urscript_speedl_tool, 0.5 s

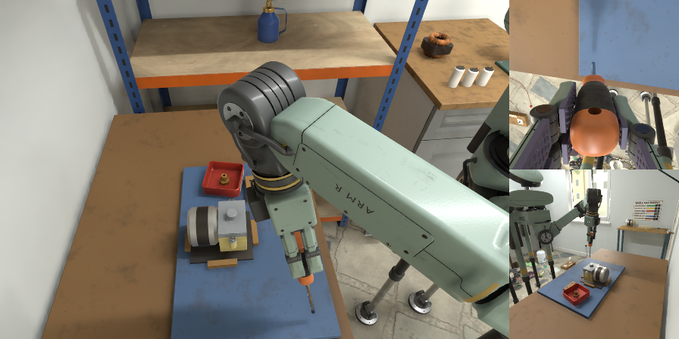R 69 432 238, 25 96 -16, -14 20 97, 31. Camera 632, 0 73 69, 100 0 0

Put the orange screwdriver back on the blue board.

speedl(in_tool([0.052, -0.002, 0.054, 0.02, -0.03, 0.07]), a=5)
rq_move(213)
